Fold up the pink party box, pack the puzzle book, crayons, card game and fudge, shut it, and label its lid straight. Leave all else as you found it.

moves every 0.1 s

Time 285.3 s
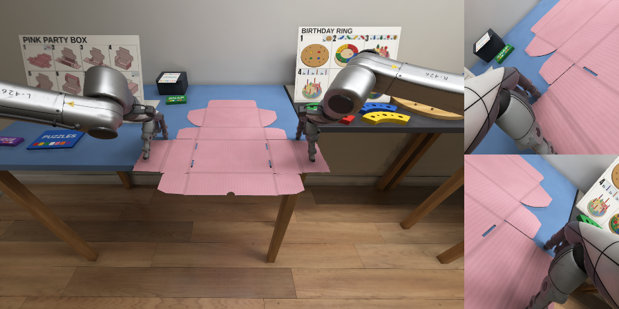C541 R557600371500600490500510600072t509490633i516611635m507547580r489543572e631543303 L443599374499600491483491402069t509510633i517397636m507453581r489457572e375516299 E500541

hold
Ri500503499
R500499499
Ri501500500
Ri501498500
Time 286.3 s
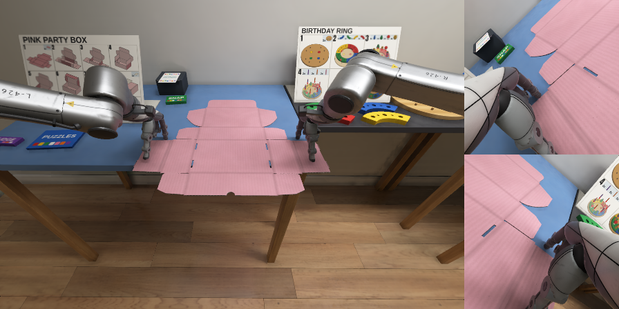C541 R557600371500599490500510599073t509490633i517611634m507547580r489543572e631543303 L443599374499600491483491402069t509510633i517398636m507453581r489457572e375516299 E500541

Ri500492502
Ri500493502 Li500505501
Ri500493502
Ri500493502
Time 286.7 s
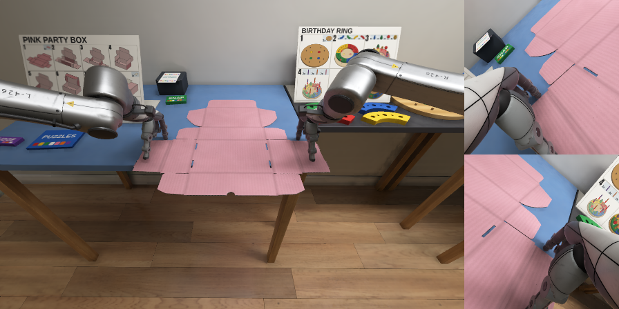C541 R557600372500600490500510600070t509490633i516607636m507547580r489543572e631543303 L443599374499600491483491402069t509510633i517398636m507453581r489457572e375516299 E500541

Ri500494501
Li500504501
hold
Ri501497501
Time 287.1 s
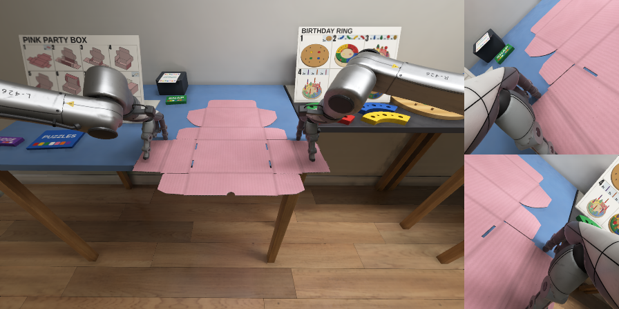C541 R557600372500600491500509600069t509490633i516605636m507547580r489543572e631543303 L443599374499600491483491402069t509510633i517398637m507453581r489457572e375516299 E500541

hold
Li500503500
Li500502500
hold
Ri500498500
hold
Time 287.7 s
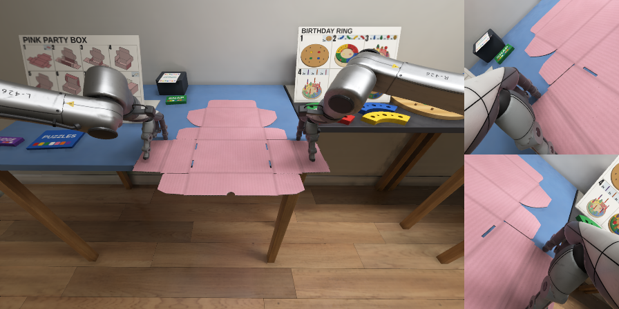C541 R558600372500600490500510600069t509490633i517605636m507547580r489543572e631543303 L443599374499600491483491402069t509510633i516398636m507453581r489457572e375516299 E500541

Ri500499500
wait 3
Ri501498501 Li501502501
hold
hold
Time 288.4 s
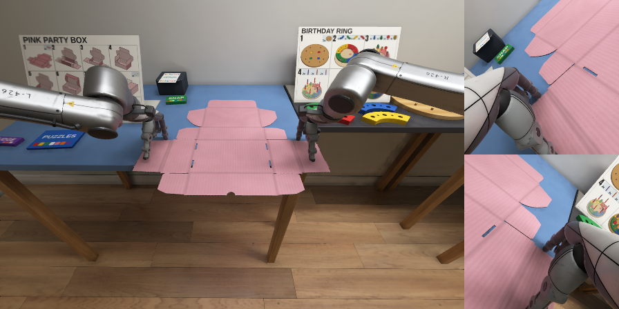C541 R558600372500600490500510600069t509490633i516605636m507547580r489543572e631543303 L443599374499600491483491402069t509510633i517398637m507453581r489457572e375516299 E500541

Ri501498500
Ri501499500 Li500501500
Ri501500500 Li500500499
Li500499499
